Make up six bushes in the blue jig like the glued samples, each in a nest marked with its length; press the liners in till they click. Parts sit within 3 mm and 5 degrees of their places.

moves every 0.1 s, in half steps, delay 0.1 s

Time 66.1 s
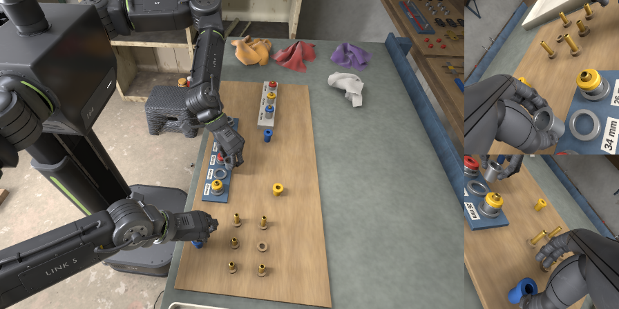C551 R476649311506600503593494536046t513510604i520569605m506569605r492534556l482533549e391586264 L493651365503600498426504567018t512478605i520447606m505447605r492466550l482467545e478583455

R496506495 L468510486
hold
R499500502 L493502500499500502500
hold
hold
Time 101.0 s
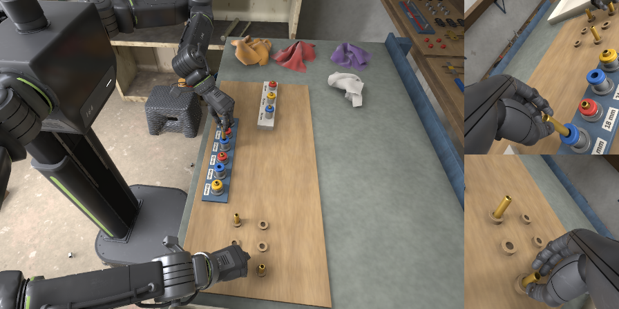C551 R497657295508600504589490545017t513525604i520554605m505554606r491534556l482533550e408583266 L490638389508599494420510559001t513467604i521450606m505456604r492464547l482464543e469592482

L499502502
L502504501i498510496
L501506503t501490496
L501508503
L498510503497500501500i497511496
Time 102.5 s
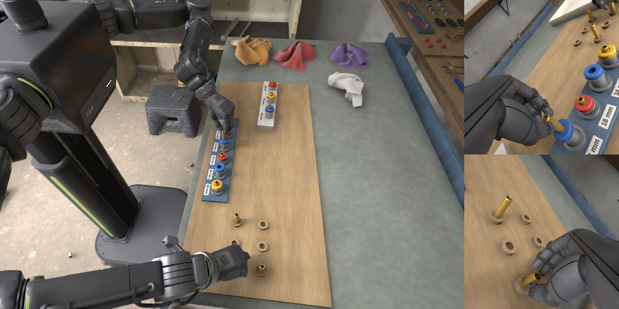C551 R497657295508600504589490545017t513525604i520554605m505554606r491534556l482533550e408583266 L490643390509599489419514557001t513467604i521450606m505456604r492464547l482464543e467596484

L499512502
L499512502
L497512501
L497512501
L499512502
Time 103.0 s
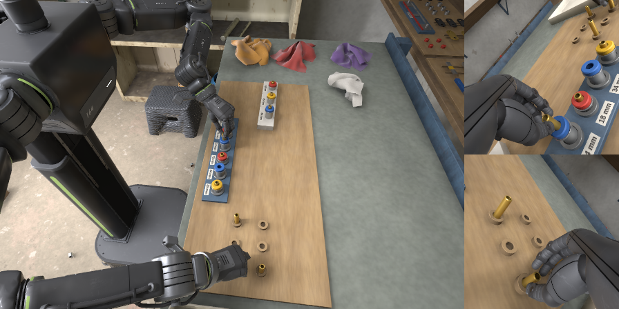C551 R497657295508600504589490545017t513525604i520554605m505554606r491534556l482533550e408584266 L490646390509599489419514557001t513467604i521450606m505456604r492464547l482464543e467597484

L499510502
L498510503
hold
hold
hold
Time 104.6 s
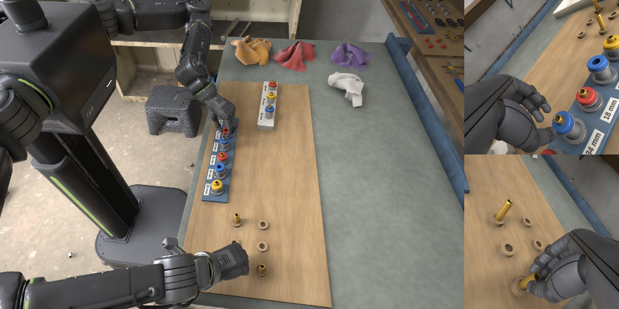C551 R497654296508600505586490550005t513528605i520547605m505545605r491534555l482533550e408584266 L491645393509599491416513553021t513477604i520441605m505444605r492465549l482465545e466597486

R494432589i498492497m500495498r500500498l501501498 L525478581502494504500i500495500r500502503l500501503
R491454614500502500500r500500498 L529480584504496505500r500502503
R491474629r500500498l500500498e548478515 L529482584505496503500l500500501
R491484633i498491497r500500498l500500498e557478519 L529482584505494503500r500500501l501500501
R491488633503502499500e566484524 L529482584503494502500r500499501
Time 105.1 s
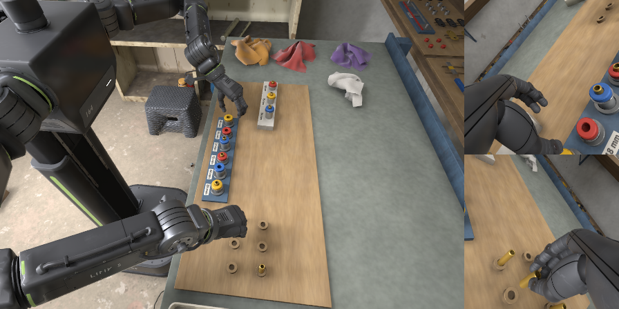C551 R497642314508600504586491550003t513531604i521548606m505545605r492534551l482534546e410579267 L497641410507600493414509550046t512490604i520431605m505431605r492467554l482467548e457590498

R488490634r500500498l500500498e574490533 L529482584502494504500l500500501
R488490634 L527480583502494504500r500499501
R490488635500502500500 L527480583502494504500
R490488635r500501498l500501499 L527482583505494503500
R490488635e594500565 L528484581505496503500
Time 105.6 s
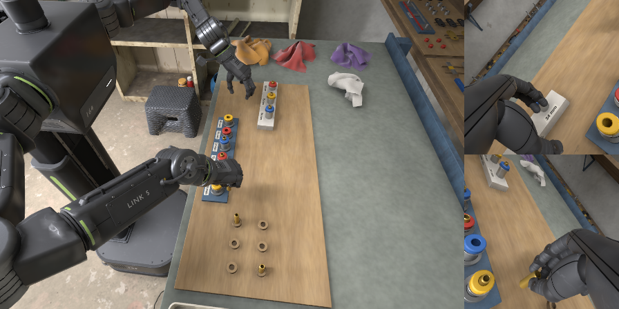C551 R495640344508600504587491549002t513531604i521548606m505544605r492534549l482533544e426576274 L504637428504600496412506546046t512490604i520431605m505431605r492466555l482467550e446586508

R488490634503502499500e593500574 L526486577505496503500
R489490632e591502584 L525488571503494502500
R489490632501502498500e588504595 L518490560503494502500
R489490632501502498500e582506600 L515494546503494502500
R488494631e575508607 L511500531503496502500
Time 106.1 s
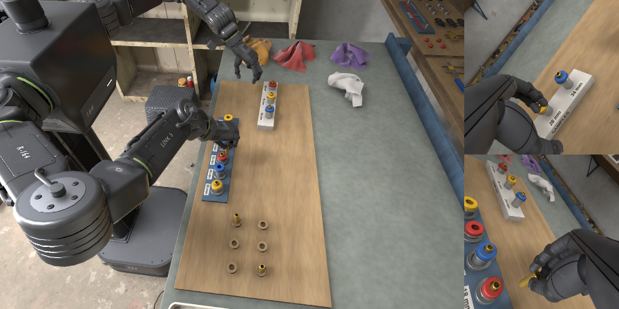C551 R493638373508600504588491547002t513531604i521548606m505544605r492535547l482535543e447576290 L510634445502600498410502543046t512490604i520431605m505431605r492466555l482467550e439584513

R489504625501502498500e566512614 L506504516
R491522607 L501504506502498501500e504496498
R492540584501502498500
R493544550i497490496m500496499r500501500
R493540522
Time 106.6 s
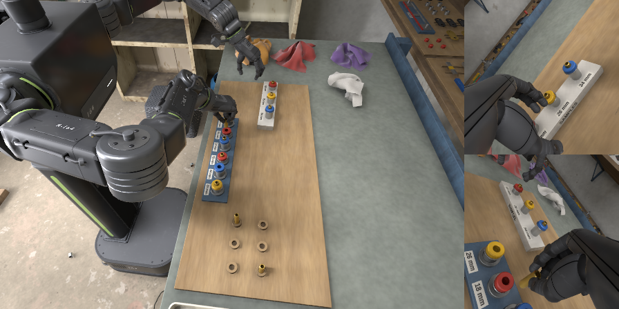C551 R492641399509600504588491546002t513531604i521548606m505544605r492535547l482535543e461579313 L512635450500600500409500541046t512490604i520431605m505431605r492466555l482467550e438584513

R495524504
hold
R499502497
hold
hold
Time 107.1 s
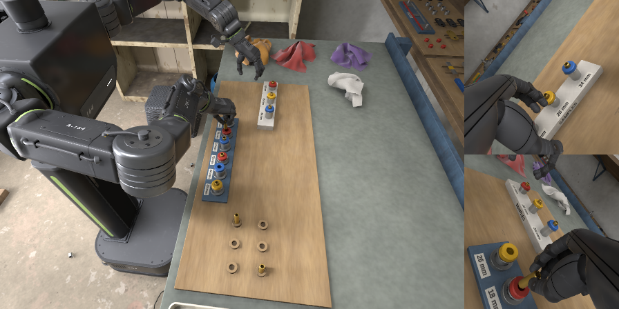C551 R492646402509600504588490546002t513531604i520548606m505544605r492535547l482535543e462584316 L512635449500600500409500541046t512490604i520431605m505431605r492466555l482467550e438584513

hold
hold
R498498496 L498498496
R497498493 L497498493
hold
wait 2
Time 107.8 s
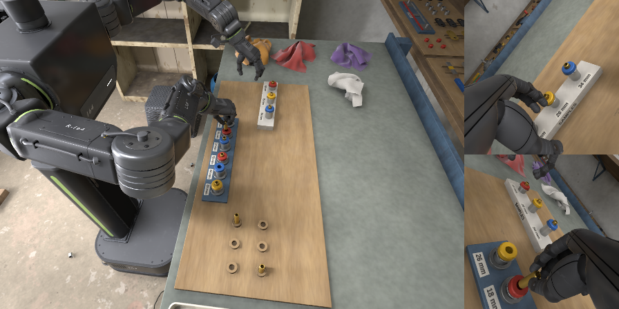C551 R492646402509600504588490546002t513531604i520548606m505544605r492535547l482535543e462584316 L512635449500600500409500541046t512490604i520431605m505431605r492466555l482467550e439584513

hold
R499500497
R501504498
R503506499t500510497m500497499r500501499
R501506498
R499506497
R498506499 L497498498
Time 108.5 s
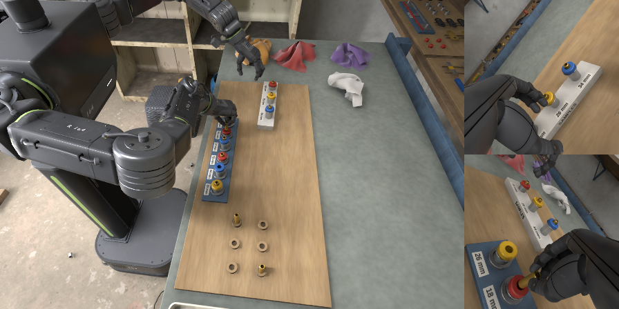C551 R492647402509600504588490546003t513530604i520548606m505544605r492536547l482535543e462585316 L512635449500600500409500541046t512490604i520431605m505431605r492466555l482467550e439584513

R497506498
R496506499501500496500
R494508498502500494500
R494508498501500491500
R495508497501500491500
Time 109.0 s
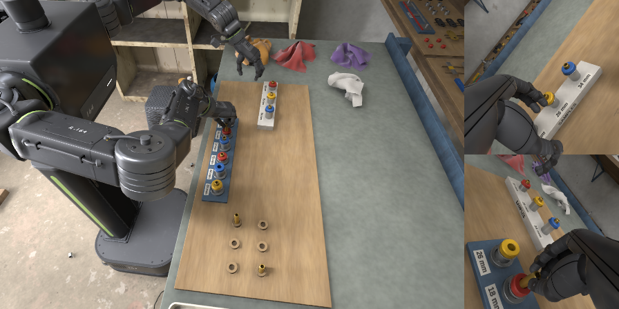C551 R492649402511599505588488546003t513530604i520548606m505544605r492536547l482535543e462586316 L512635449500600500409500541046t512490604i520431605m505431605r492466555l482467550e439584513

R495508497501500491500
R495508497
R497508498
R497508498
R498510499
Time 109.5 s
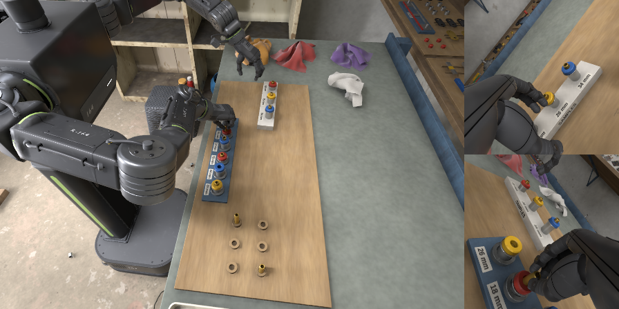C551 R492651402516599505588484545003t513530604i520548606m505544605r492536547l482535543e462589316 L512635449500600500409500541046t512490604i520431605m505431605r492466555l482467550e439584513

R497510498
R498508499
R498504499
R498502499
hold
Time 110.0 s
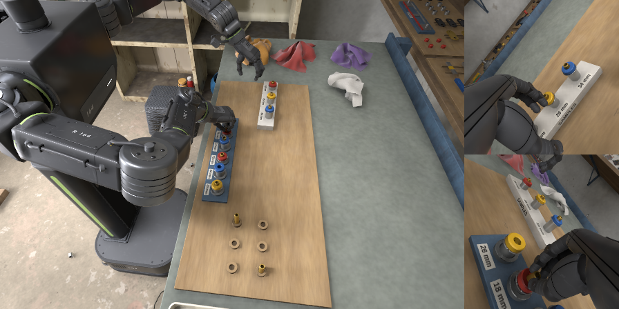C551 R492653402516599505588484546003t513530604i520548606m505544605r492536547l482535543e462591316 L512635449500600500409500541046t512490604i520431605m505431605r492466555l482467550e439584513

hold
R498500499500502500500t500508497i498493497m500498498 Lt500496500i500503500m500503500
R498500499500504500500t500502499i499498499m500500499 L498498496t500495500i500505500m500505500
R498500499500506500500t500499500i500501500m500501500 L498500482500502500500t500495500i500505500m500505500
R498498499500506500500t500498500i500501500m500501500 L495502461500504500500t500496500i500505500m500505500
R498482496t500498500i500501500m500502500 L491504430498506499500t500496500i500506500m500505500
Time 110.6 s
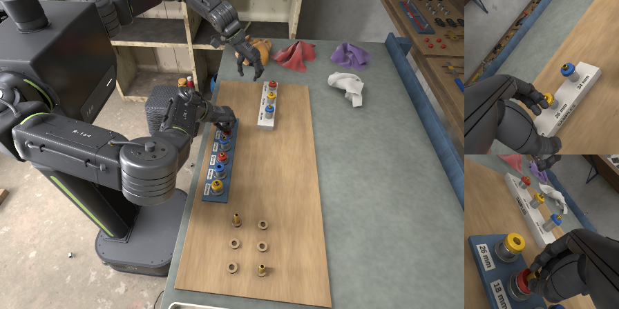C551 R492653402516599505588484544004t513530604i520549606m505545605r492536547l482535543e462591316 L512635448500600500409500541038t513486604i520435606m505436605r492466555l482467550e439584513

R499466490t500497500i500502500m500503500e501472496 L490508402499506497500t500496500
R506446466t500494500i500506499m500509500r500500501l500500501 L488508384499508497500i500502500m500501500
R511442436t500490500i500510499m500513500r500499503 L486508376498508496500t501493499i499504499m500504499r500500499l501500499e576506440
R518456404501500503500t500493500i500508500r500497504l500499504 L486508373498508496500t500499500i500501500m500501500r500501500l501501500
R522476383r500498505l500499503 L485508370498508496500i500499500r500500501
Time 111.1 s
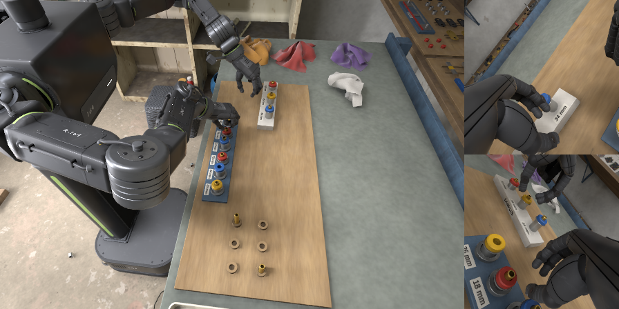C551 R494644395516599504589484542022t513521604i520557605m505556605r492536549l482534544e460585311 L510637425502600499411502546025t513479604i520442605m505442605r492466555l482467549e451586504

R525494372501498503500r500499502e438478399 L487510371498508499500i500498500m500498500r500500501l500500501
R525502372r500500502l500500501 L487510371497508498500i500499500m500499500
R525504372499498502500r500500503l501499503 L486510373498510496500e564514403
R523506374498500503500 L485510375498510496500e557512403
R525506372l500500501 L485510375498508496500e551510397
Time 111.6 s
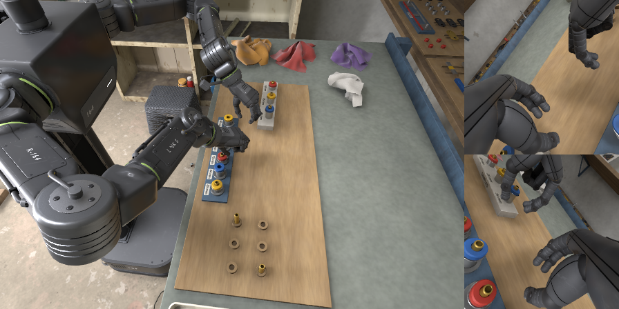C551 R499643370514599505589485543028t513519604i520560606m505559605r492534553l482533548e447580290 L508639399503600498414504551027t513481604i520441605m505441605r492466556l482467550e467589486

R523506374501500503500r500500501l500500501 L485510375497508498500
R526506373 L485510375497508498500
R525508375499498502500 L485508375498508496500
R525508375 L484508376498508496500
R523506374499500502500e456494473 L485508377498508496500e513514386
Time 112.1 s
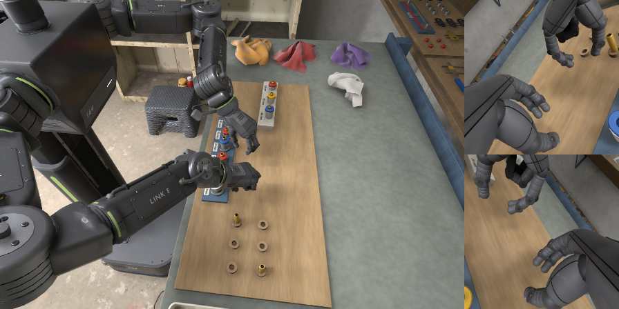C551 R504645342512599505589487544028t513519604i520560606m505559605r492534555l482533550e432577277 L505642371504600497418505557027t513481604i520441605m505441605r492466556l482467550e477592462

R523504374498500503500e459506475 L487510379498508496500e506510386
R525504375e467512481 L487510379498508496500e498508384
R524506377499498502500 L487510379498510496500e490510385
R525508380499498502500 L489508380495510497500e480524389
R522508387 L490510392495508497500e474534399
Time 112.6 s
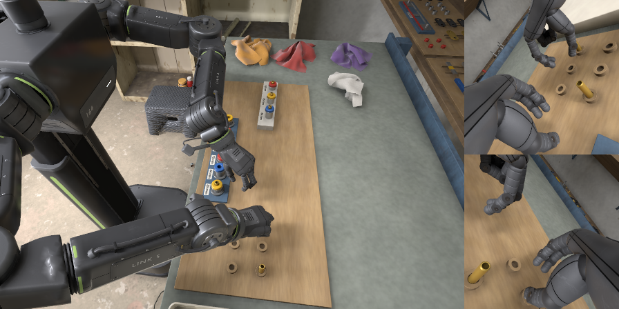C551 R510647311510599505589489545028t513519604i520560606m505559605r492534555l482533550e422578272 L502644341506600496422507563027t513481604i520441605m505441605r492466556l482467550e478594436

R518510404499498502500 L490512410495508497500e472532412
R514512432 L493512438498506496500e476522438
R508512459 L495512463
R504508483 L497508486
L498504499
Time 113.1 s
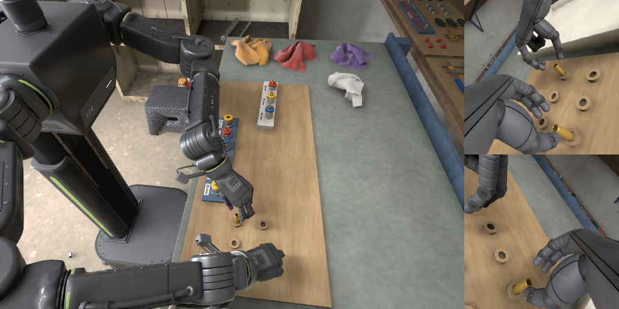C551 R514650293509600505588490546028t513519604i520560606m505559605r492534555l482533550e421583271 L500647324507600494425509566027t513481604i520441605m505441605r492466556l482467550e472599419

hold
hold
R496498502
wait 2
R497498505 L499498504
R497496508 L500498507
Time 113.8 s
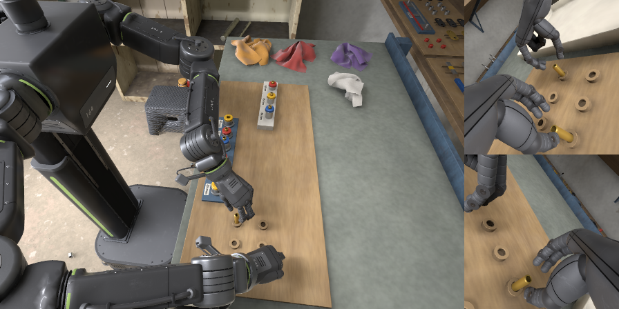C551 R514650293509600505588490546028t513519604i520560606m505559605r492534555l482533550e421584271 L500648324507600494425510566027t513481604i520441605m505441605r492466556l482467550e472600418

hold
hold
hold
R499506502i500498500m500499500 L497508505t500499500i500501500m500501500
R499514502t500504500i500494500m500495500 L496516507t500495500i500505500m500504500
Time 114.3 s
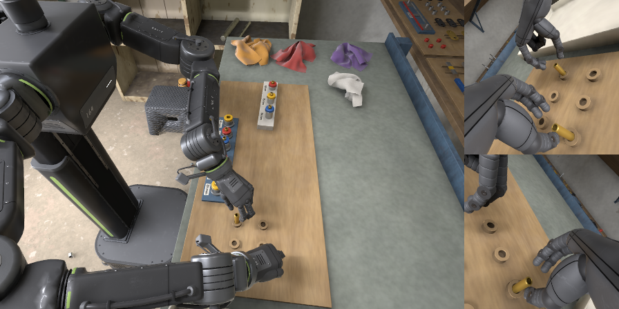C551 R514650293509600504588490546028t513519604i520560606m505559605r492534555l482533550e421583271 L500648324507600494425510566027t513481604i520441605m505441605r492466556l482467550e472600419

R499520502 L496522507m500504500
R498520503 L497522505t500498500i500501500m500501500
R498516503t500499500m501500500 L498516503t500494498i500503499m500503499r500500498l500500499
R498508503t500504499i499497499m500498499r500500499l500500499 L498510503t500499500i500501500m500501500r500500499l500501500
Rt500500501i499500500m500499500r500500501l501500500 Lt500495499i500504500m500503500r500500499l500500499
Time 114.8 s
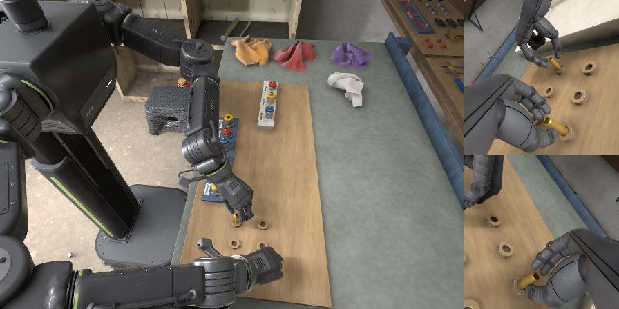C551 R514654293509600505588490546020t513522604i520554605m505555605r492534555l482533550e422585271 L500652325507600494425510566017t513474604i520445605m505445605r492466555l482467550e472602419

Rt500501500i500499500r499500500 Lt501492498i499505499m500504499r500500498l500500498
Rt500505499i500498499m500497499r500500499l500500499 Lt500502500i500499500m500500501r500500501l501500500
Rt500501500i500501500m500501500r499500500l500500501 Lt499504501l500500501
Rr500500501 Lt499506502m500498501
Rm500502501r500500501l500500501
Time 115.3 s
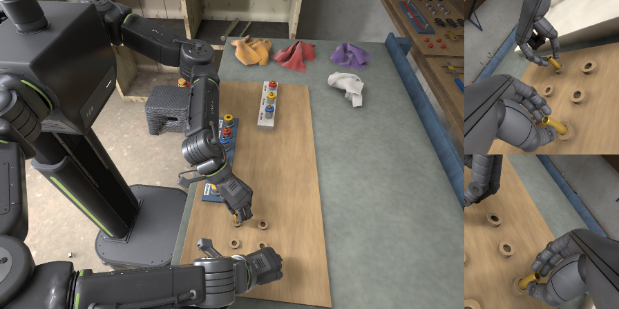C551 R514655293509600504588490546014t513526604i520552605m505553604r491534555l482533550e422586271 L500653325507600494425510566015t513474604i520446605m505446606r492467555l482467550e472603419

Lt500501500
Lt500496500i500502500m500503500
L498498499500502500500t500494500i500504500m500505500
L498498499500506500500i500504500m500505500
Lt500495500i500505500m500506500
L499498502498506499500t500495500i500505500m500506500
R498498503 L499498502498506499500t500499500i500505500m500506500
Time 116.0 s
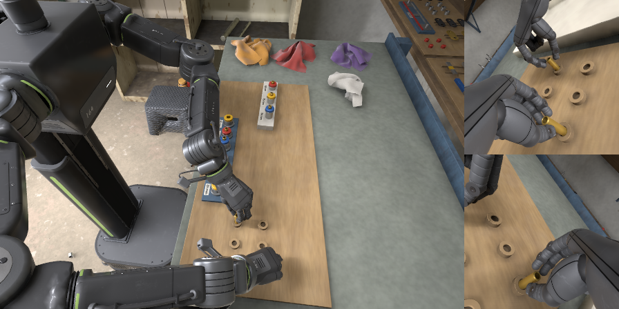C551 R514655293509600504588490546017t513525604i520554605m505555605r492534556l482533550e422586271 L500653325507600494427510568008t512471605i520449605m505451606r492466556l482467550e472602419

L499496502500506500500t501495498i500501499m500502498
L496480502t501489496i499502498m500503497r500500498l501500498
L496462507t502483494i499504498m500504497
L488440528t501486495i498506498m499505497r500500497e517468528
L480430556500498500500i498508497l501500498e524466554
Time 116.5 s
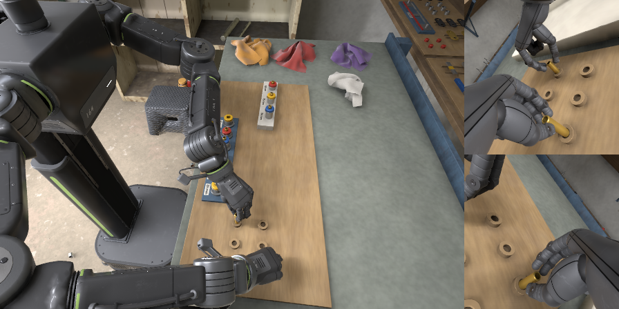C551 R514655293509600505588490546017t513525604i520554605m505555605r492534556l482533550e422586271 L500650325507600493429510570004t513468604i520450605m505454605r492466554l482467549e472601420

L470438588500496500500i498509497m499506497r500500498e527470585
L462456612500496500500m500505498r500500498l500500498e524480602
L457474623500496500500e516488609
L456482624501496503500r500500498l500500498e508490611
L461488613501496503500
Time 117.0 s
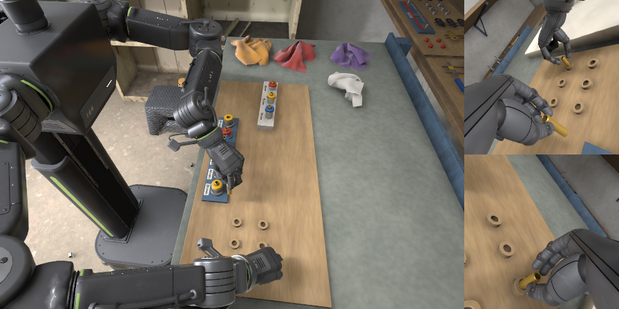C551 R514655293509600505588490546017t513525604i520554605m505555605r492534556l482533550e422586271 L495639340508599493428511568002t513467604i520450605m504455604r492467552l483467546e478596439

L465492599502496501500m500502499r500500498l500499498
L474500572502496501500
L482506546
L492506523i498510496r500499499l500499499
L496504509
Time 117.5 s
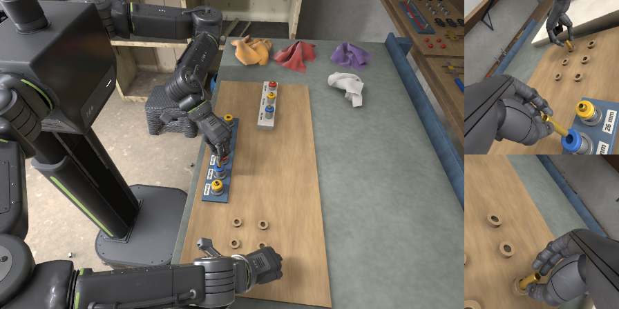C551 R514655294509600505588490546017t513525604i520554605m505555605r492534556l482533550e422586271 L487637362508599493426511566001t513467604i520450606m504456604r492467549l482466544e477595456

L498500503502500501500
hold
L498498503t500489496r499499499
hold
L499502502
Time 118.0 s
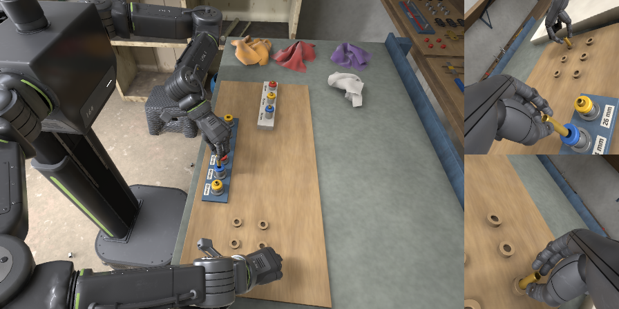C551 R514655293509600504588490546017t513525604i520554605m505555605r492534556l482533550e422586271 L487638363507600494426510566001t512467604i521450605m504456604r492466548l482465543e477596457

L497504501
L497508501
L499510502
L498510503497500501500
L498508503496500499500t502489496m501501500r500499499
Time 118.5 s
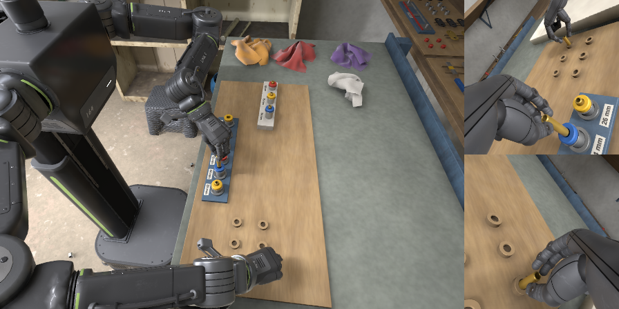C551 R514655293509600504588490546017t513525604i520554605m505555605r492534556l482533550e422586271 L487639363508600494426510566001t512467604i521450605m504456604r491465548l482465543e477596457

L498508506494500498500
L498508506494500498500
L497508505493500500500
L497508505493500500500
L498508503
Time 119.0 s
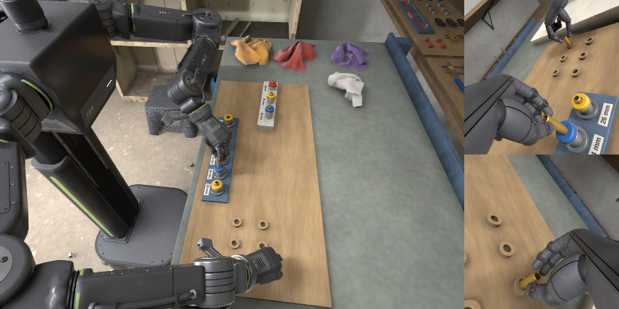C551 R514655293509600504588490546017t513525604i520554605m505555605r492534556l482533550e422586271 L487641363508599490426513566002t512467604i521450605m505456604r491464547l482465543e476599459

L498510503
L499512502
L498512503
L498512503i497511496
L498512503
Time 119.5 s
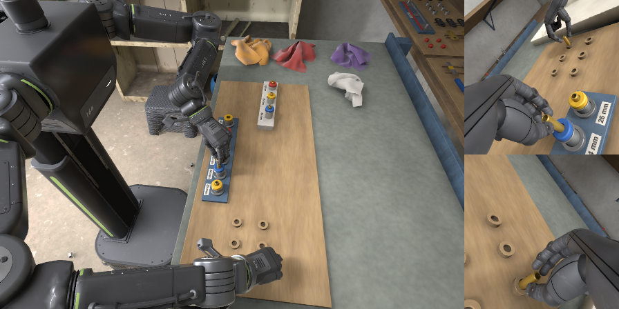C551 R514655293509600504588490546017t513525604i520554605m505555605r492534556l482533550e422586271 L487644363508599488426514565002t512467604i521450605m505456604r491464547l482465543e475601460

L499512502
L499510502
L497510501
L497510501t501491497i498509497m500499501
L499510502t501494498i498508498
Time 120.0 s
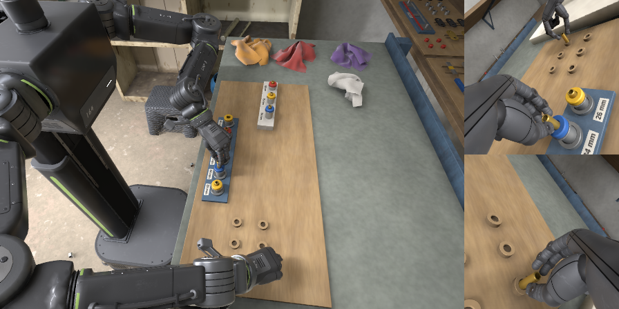C551 R514655293509600504588490546017t513525604i520554605m505555605r492534556l482533550e422586271 L487647363508599488426514565002t512467604i520450605m505456604r491464547l482465543e475603460

L499510502i498509497e501498498
Le501498498
hold
hold
hold
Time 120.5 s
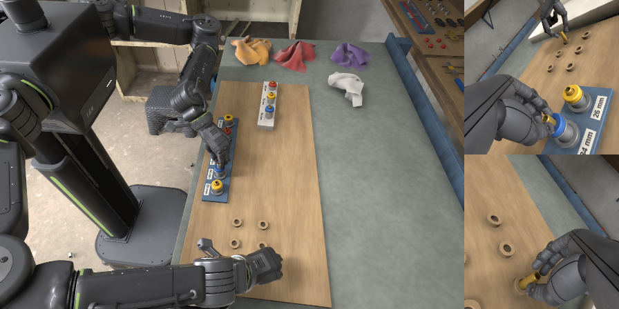C551 R514655293509600504588490546017t513525604i520554605m505555605r492534556l482533550e422586271 L487648363508599488426514565002t512468604i520450606m505456605r491464547l482465543e475603460

R498498503500502500500t500505500i500495500m500495500 L498500503500498500500t500496499i499505499
R499498504500504500500 L498500503500496500500t500499500i500501500m500500499
R499496504500506500500i500495500m500495500 L498500503500494500500t500501500i500499500m500499500
R498496503500506500500t500504500i500495500m500495500 L498498503500494500500t500502500i500498500m500498500
R499498502500506500500t500502500m500495500 L498490506500494500500t500503500m500497501
R498494503500506500500t500499500i500500499m500495500 L499480512t500503500i500498500m500496501
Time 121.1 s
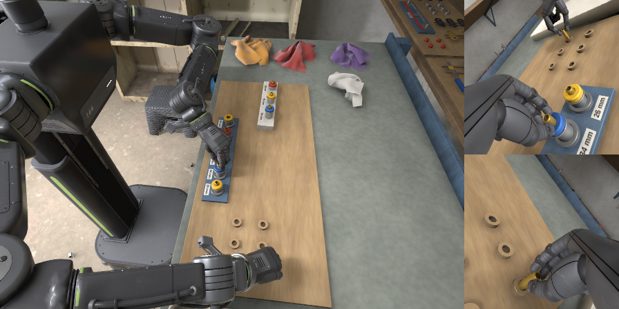C551 R514655294509600504590490542007t512529605i520549606m505548606r492534556l482533550e422585271 L487649363508599488423514563006t512469604i520447606m505454605r491464547l482465543e475604459

R498480503t500504499i500497499m500499499 L507470533502494501500t500508500i500493499m500489500r500500502l500500501
R497462508t501510497i499496498m500498498r500500499l500500499 L513466557503494502500t500513500i500488499m500484500r500501503l500502505
R493444532t501513496i499494499m500498498r500500497l501500498 L520464578503492502500t500518500i500484499m500482500r500502506
R489434564m500496498e499458502 L523468592503494502500i500489500m500487500l500501502e481466579
R482446596i499494498l501500498 L524470598503494502500i500495500r500500503l501500501e475464584
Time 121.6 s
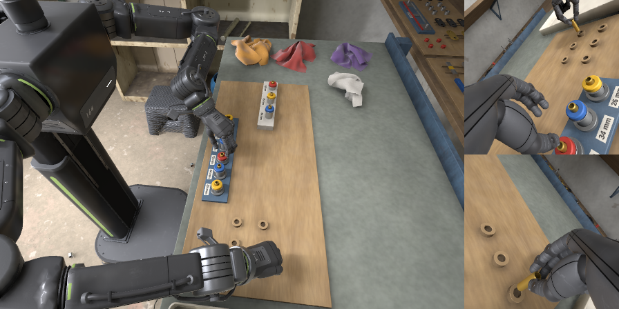C551 R514650295509600504591490541005t512530604i520548605m505547605r492534555l482533549e421582271 L490643371508599490421512560033t512482604i520436605m505438605r491465550l482467547e474600467

R478468617500498500500t502511497i498492497m499495498r500500498l501500498 L526472599503494502500r500500502l501500501e469466587
R474484627t502512496r500500498e524486514 L526472599502492504500r500500502e463468581
R473492631t502513495m499495497r500500498l500500498e532500517 L527472597502492504500l500500501
R473494631500498500500i498492497r500500498l500500498 L524474598503492502500l500500502
R474494634m500496498r500500498 L524472598505492503500r500500501
